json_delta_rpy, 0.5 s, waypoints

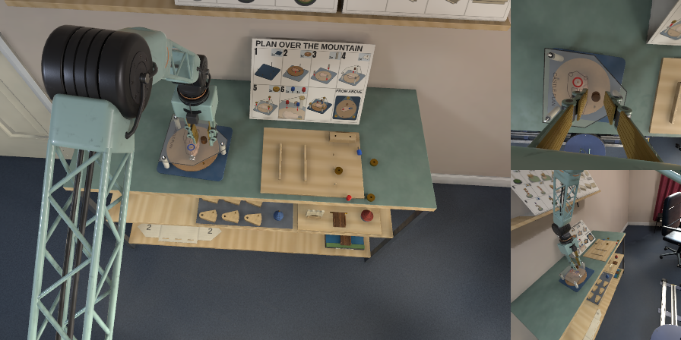R 900 -83 918, 0 0 -100, -9 -100 0, 44. Base. Camera 219 -289 2021, 46 2 -89, 6 -100 1

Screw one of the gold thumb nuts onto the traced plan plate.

{"arm": {"position": {"x": -5.8, "y": -38.4, "z": 32.9}, "rotation": {"roll": -0.1, "pitch": 0.1, "yaw": 6.2}}, "base": {"forward": 0.0, "left": 0.2, "turn_left": 0.0}}
